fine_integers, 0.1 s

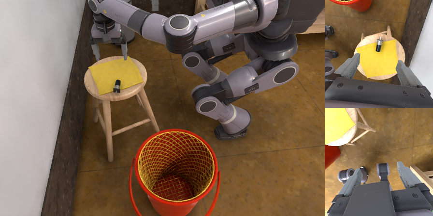R 363 -166 676, 0 0 -100, 0 -100 0, 94. L 557 142 624, 0 0 -100, 100 -9 0, 94. Camera 448 881 1169, -8 -64 -76, -99 12 0
36276,-16557,67570,-31409,29,-10,9400,55701,14245,62449,23208,21145,64,9400

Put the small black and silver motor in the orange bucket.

36276,-16554,67323,-31408,28,-12,9400,55700,14247,62150,23188,21153,47,9400
